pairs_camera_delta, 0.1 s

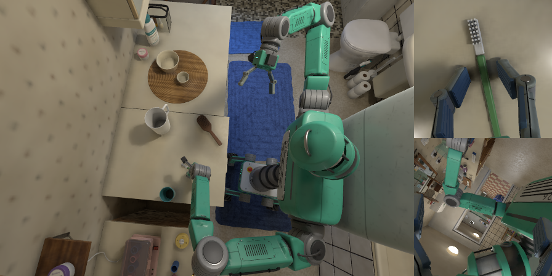R 186 -181 743, -24 93 26, 93 15 32, 116. L -88 173 1068, -27 9 96, 51 -83 23, 36. Camera 1091, 0 -26 -97

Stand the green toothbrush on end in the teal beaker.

R: position x=-1 y=+0 z=+1 | L: position x=-1 y=+1 z=+3 rotation rx=+0.4 ry=+0.1 rz=+0.0 grip=-10
